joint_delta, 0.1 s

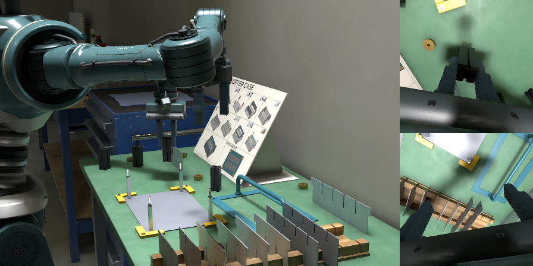R joints 96 60 -83 116 -82 99 -65, 401 -251 273, 1 1 -100, 85 53 1, 110. L joints 78 33 -88 98 -101 87 -63, 457 119 122, 0 0 -100, -79 61 0, 26. Torso joints 484. Base. Camera -230 -1357 529, 46 86 -23, 88 -48 -3

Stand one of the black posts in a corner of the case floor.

L509446513488507521632474 B500500500
